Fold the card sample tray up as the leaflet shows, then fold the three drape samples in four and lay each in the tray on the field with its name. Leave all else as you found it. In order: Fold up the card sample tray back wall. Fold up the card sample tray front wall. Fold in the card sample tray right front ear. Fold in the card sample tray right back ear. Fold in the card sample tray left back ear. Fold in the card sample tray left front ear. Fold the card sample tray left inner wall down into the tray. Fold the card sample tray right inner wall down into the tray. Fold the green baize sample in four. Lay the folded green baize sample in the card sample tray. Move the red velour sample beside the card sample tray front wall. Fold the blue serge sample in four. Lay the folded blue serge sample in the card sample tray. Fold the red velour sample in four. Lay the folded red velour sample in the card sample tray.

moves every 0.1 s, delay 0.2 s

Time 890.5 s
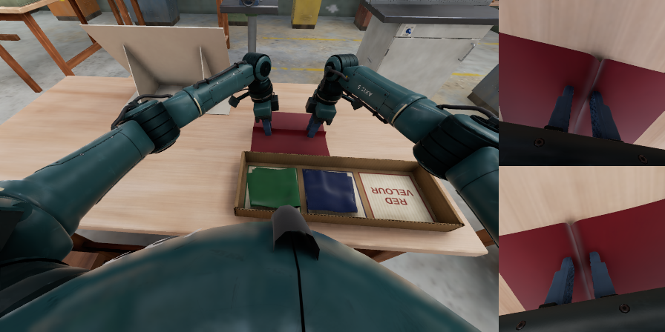C552 R551615367490600502491501400019e579557296 L517613370522598500509498600023e453564316 E510552

L500505501500500500497
R501504500499500500497
R501505500499500500500 L499505500500500501497
R500505500500500500497
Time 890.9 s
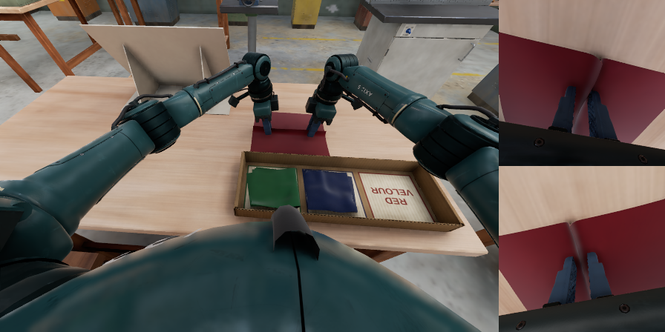C552 R551615367490600502491501400014e579557296 L517613370522598500509498600018e453564316 E510552

L499505500499499501497
R501504500499500500497 L499505500499499500500
L499505500500500500497
R500505500500500500497
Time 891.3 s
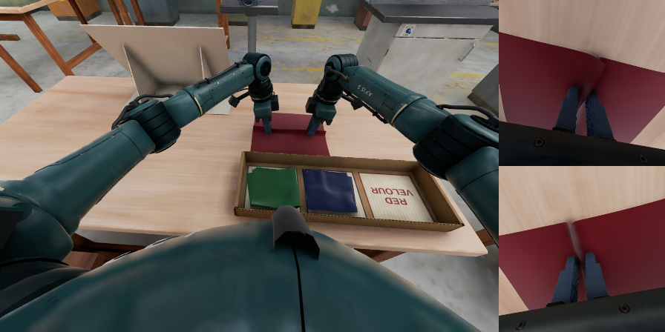C552 R551615367490600502491501400008e579557296 L517613370521598499509499600013e453564316 E510552

L499505500500500500497
hold
L499505500499500501497
R501504500 L500505500499500501500
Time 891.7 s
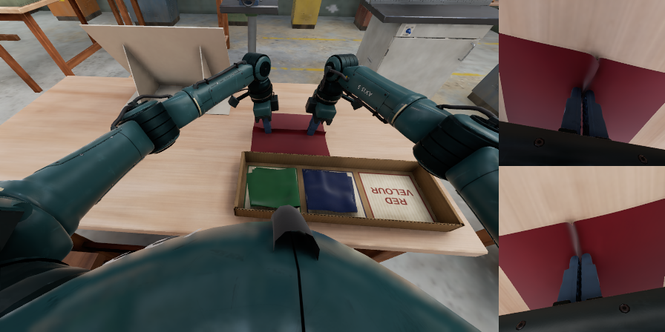C552 R551615367490600502491501400002e579557295 L517613370522598500509498600005e453564315 E510552

hold
hold
R500505500
L499505500499500500507
hold
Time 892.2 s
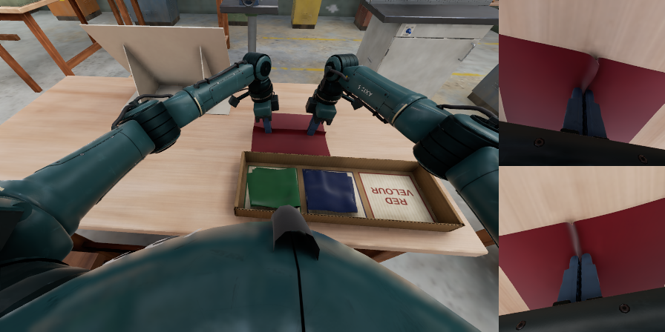C552 R552615367490600502491501400002e579557295 L517613370521598500509498600002e453564315 E510552

hold
R501504500
hold
hold
R500505500
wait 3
R501495500499500500497 L500495500500500501505
R502485500 L500485500
R501476501501501500500 L500476501501500500500
